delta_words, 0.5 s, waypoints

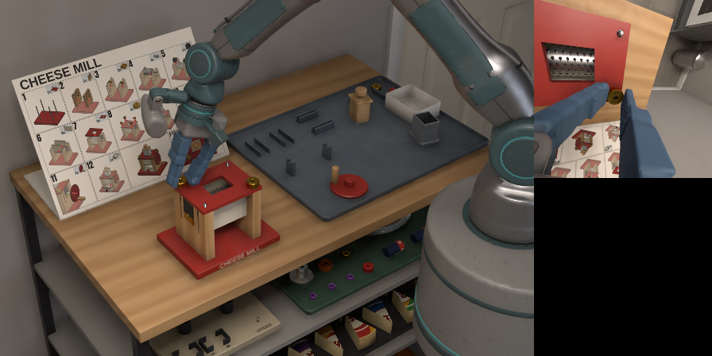R -167 1007 1374, -30 94 -15, -84 -34 -43, 24. Base. Camera 1165, 0 59 81, 100 -1 0

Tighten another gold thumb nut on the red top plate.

R right 1 down 12 away 1 cw 7 close 23 B500500500
